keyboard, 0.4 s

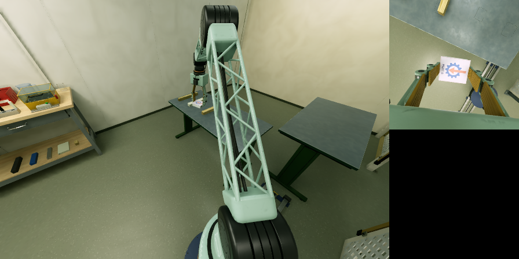R 37 547 1026, 0 100 0, 82 -1 -58, 91. Base. Camera 877, 0 64 77, 100 0 0

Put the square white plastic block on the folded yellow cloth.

> x10 B -6 123 6.5
